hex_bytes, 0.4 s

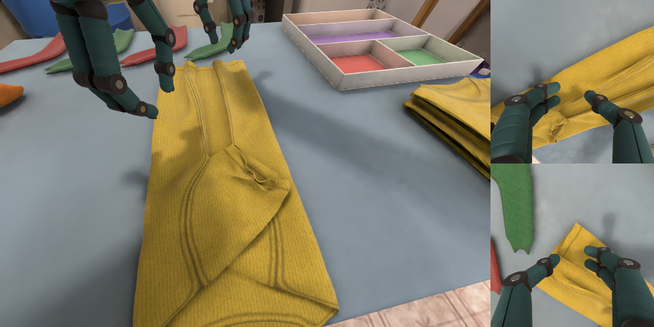R -43 140 410, 1 100 3, 81 1 -58, 36, tips 0 -27 146, 12 26 147, -12 26 147. L -115 126 200, 0 100 0, 31 0 95, 36, tips 0 27 146, 12 -26 147, -12 -26 147. Base. Head -11 54. Camera 208, 0 81 58, 100 0 0

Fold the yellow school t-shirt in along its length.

84082D8007D27B0ADDB6B8008008008008008008008008009359C481181180E633B71800800800800800800800800800800800800800800
